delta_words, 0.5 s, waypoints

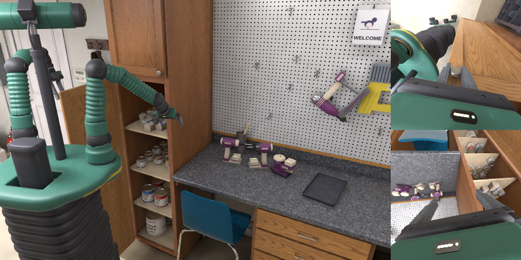R -145 600 1527, 18 72 67, -97 0 26, 110. L -788 467 1622, 33 92 -19, 50 0 87, 31. Base. Camera 1989, -1 39 92, 100 2 0

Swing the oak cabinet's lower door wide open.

R down 1 L left 11 down 1 away 7 cw 1 close 31 B500499500
